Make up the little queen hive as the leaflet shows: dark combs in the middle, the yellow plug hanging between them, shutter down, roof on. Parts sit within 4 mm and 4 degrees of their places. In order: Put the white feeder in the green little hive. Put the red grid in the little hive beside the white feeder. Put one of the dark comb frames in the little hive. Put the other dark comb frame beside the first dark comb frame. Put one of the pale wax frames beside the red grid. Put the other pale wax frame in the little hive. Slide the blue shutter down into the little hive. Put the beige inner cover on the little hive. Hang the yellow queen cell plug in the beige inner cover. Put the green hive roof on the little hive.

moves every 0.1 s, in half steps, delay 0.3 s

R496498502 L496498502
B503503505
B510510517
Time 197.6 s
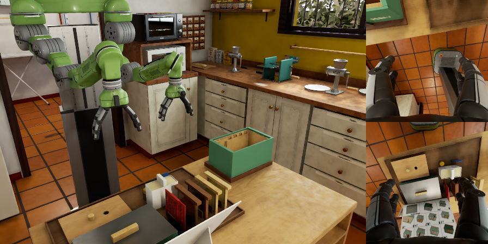C522 R442595471500600500590500544126t518426647i518574647m482574647r482426647e391559521 L491615563502600501410502456126t518574647i518426647m482426647r482574647e433573609

L500500500 B519520534
B527530550
B533538562
B537543570
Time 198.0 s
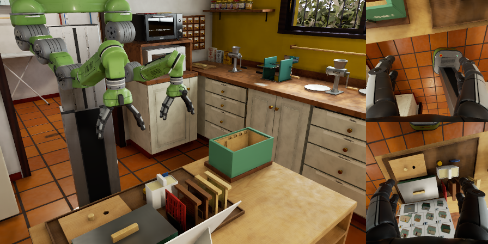C522 R451594473500600500588500548126t518426647i518574647m482574647r482426647e400558520 L496614567503600501412503452126t518574647i518426647m482426647r482574647e439573610

B538545572
B536543569
B532537561
B526529549
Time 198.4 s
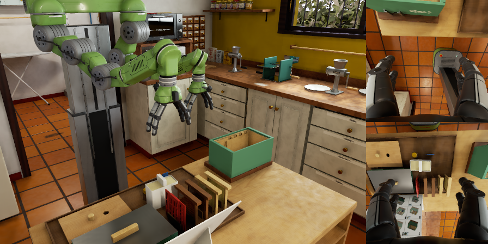C522 R501595486499600500577501564126t518426647i518574647m482574647r482426647e439558523 L527615587501600502423502436126t518574647i518426647m482426647r482574647e459573618

B518519533
B508509515
hold
hold
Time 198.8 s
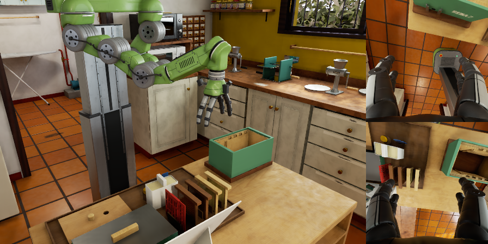C522 R535595503499600499567501574126t518426647i518574647m482574647r482426647e467559530 L545615607501600501433502426126t518574647i518426647m482426647r482574647e473573627

hold
hold
hold
hold
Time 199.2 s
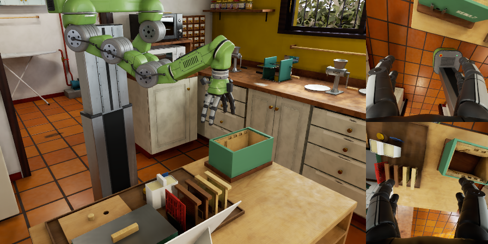C522 R533594503500600500567500574126t518426647i518574647m482574647r482426647e468559530 L544614607502600502433502425126t518574647i518426647m482426647r482574647e474573627

R498498502 L500500502
hold
hold
hold
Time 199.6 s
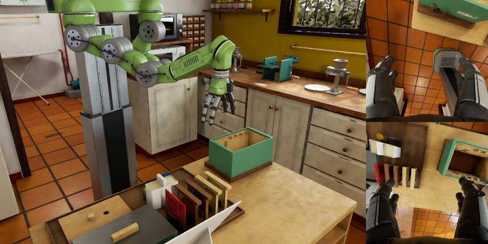C522 R535595503499600500567501574126t518426647i518574647m482574647r482426647e468558530 L546615607501600502433502425126t518574647i518426647m482426647r482574647e474573627

B502502504
B508509516
B517520533
B526531550
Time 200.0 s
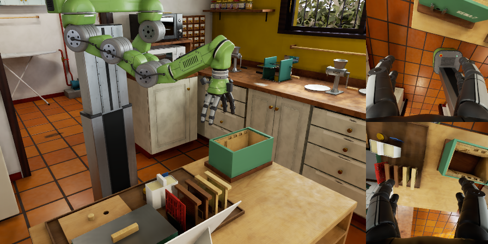C522 R534594503500600500567500575126t518426647i518574647m482574647r482426647e469558530 L545615607502600502434502425126t518574647i518426647m482426647r482574647e475573627

B532538562
B535542568
B535541567
B531536559
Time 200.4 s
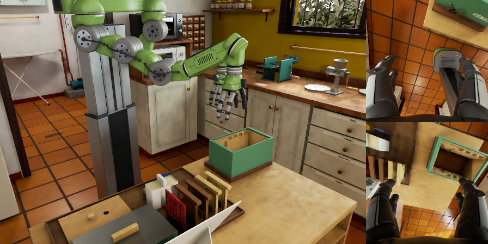C522 R560594521500600500557500582126t518426647i518574647m482574647r482426647e492558540 L557614626502600502444503417126t518574647i518426647m482426647r482574647e486573637

B523528546
B514517528
hold
hold
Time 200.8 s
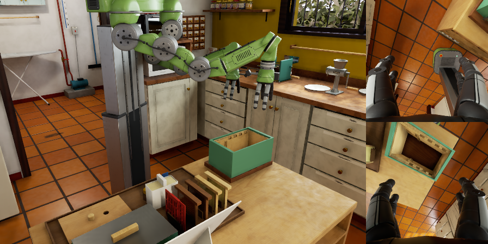C522 R595595552499600499542501591126t518426647i518574647m482574647r482426647e522559558 L574616655500600502458501409126t518574647i518426647m482426647r482574647e498573652

hold
hold
hold
hold
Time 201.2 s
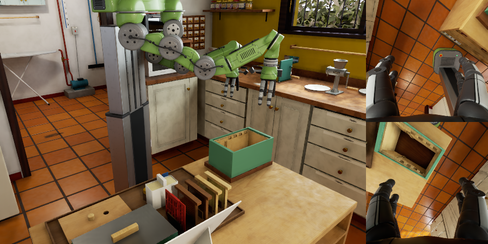C522 R595594554500600500540500592126t518426647i518574647m482574647r482426647e524559559 L572614656501600502460502408126t518574647i518426647m482426647r482574647e499573654

hold
L496498502
hold
hold
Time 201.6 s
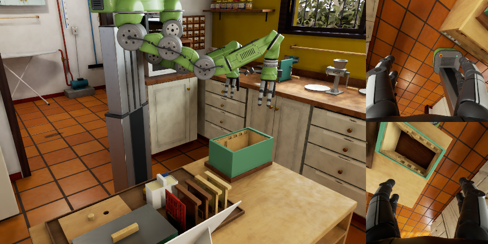C522 R596595555499600500540501592126t518426647i518574647m482574647r482426647e524558560 L574615657500600502460502408126t518574647i518426647m482426647r482574647e500573654

hold
R496500498
R496504492
R493508480500502500500
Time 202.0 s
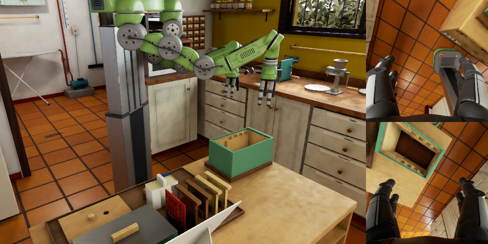C522 R595594554500600500540500592126t518426647i518574647m482574647r482426647e524559560 L573615657501600502460502408126t518574647i518426647m482426647r482574647e500573654

R489512464500504500500
R484516447500506500500
R479524433500506500500
R473530423500508500500
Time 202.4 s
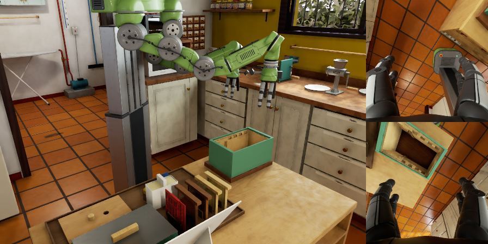C522 R595597550499600500542501591126t518426647i518574647m482574647r482426647e524560558 L574615657501600502460502408126t518574647i518426647m482426647r482574647e500573654

R467534415500508500500
R460536406500510500500
R448540398500512500500
R436540393500512500500
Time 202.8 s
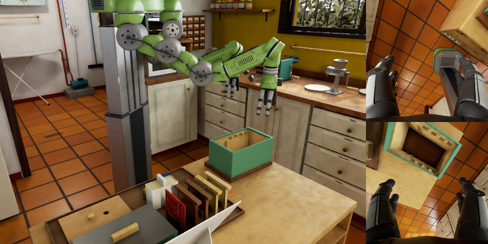C522 R590602536499600500546500589126t518426647i518574647m482574647r482426647e520565550 L573615657501600502460502408126t518574647i518426647m482426647r482574647e500573654

R424542391500512500500
R414540393498514500500e446554454
R402538396498514500500e437554460
R392534402500514500500
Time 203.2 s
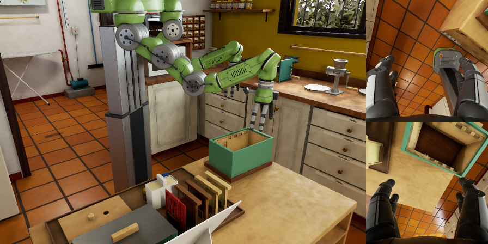C522 R576612512499600500554500584126t518426647i518574647m482574647r482426647e511575540 L573615657501600502460502408126t518574647i518426647m482426647r482574647e500573654

R383530407500516500500
R375526417500516502500
R369522429500516502500 L498500502
R368514439500514502500e412490503 Le506510500
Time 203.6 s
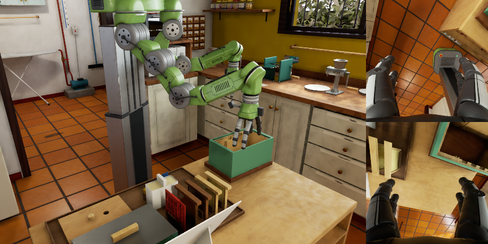C522 R557619494500600500562499579126t518426647i518574647m482574647r482426647e497584533 L573615657501600502460502408126t518574647i518426647m482426647r482574647e500572654

R368508451500514502500e416480511
R367496463502514506500e419458517
R369488477506514508500e425436525
R349480480508518510500e417418533
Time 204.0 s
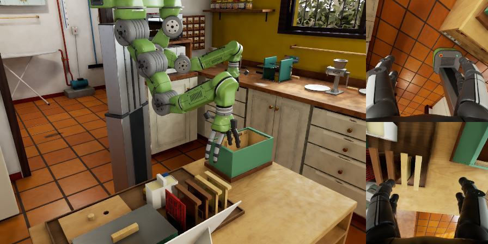C522 R531624481503600498570499572126t518426647i518574647m482574647r482426647e479592532 L573615657501600502460502408126t518574647i518426647m482426647r482574647e500573654

R305476477508522510500e394430540
R296468486512524510500e398426542
R300454496514522513500e408406545
R270450497515526515500e394398556
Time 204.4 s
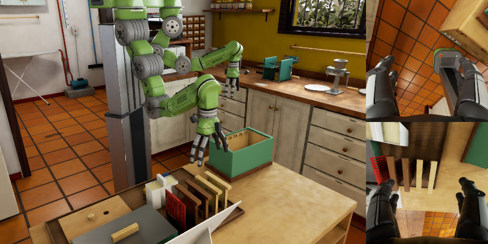C522 R519625477506600494574500568126t518426647i518574647m482574647r482426647e472596535 L574615657501600502460502408126t518574647i518426647m482426647r482574647e500573654

R244442498516530513500e381392566
R220434501516534513500e371384575
R227428510517532515500
R245422516521530515500
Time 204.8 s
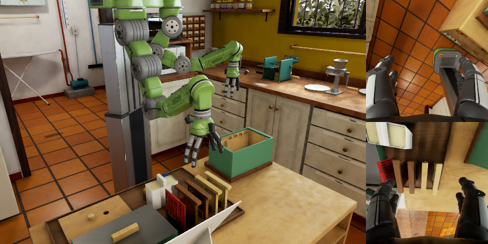C522 R516624476506600492574501567126t518426647i518574647m482574647r482426647e470597535 L574615657501600502460502408126t518574647i518426647m482426647r482574647e500573654

R237420518521532517500
R233418518
R231418520
R229416520
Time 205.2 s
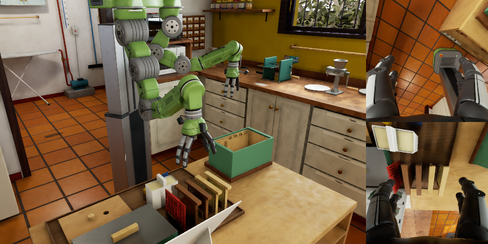C522 R512624476507599491576500566126t518426647i518574647m482574647r482426647e468598536 L573615657501600502460502408126t518574647i518426647m482426647r482574647e500573654

R227416520
hold
hold
hold
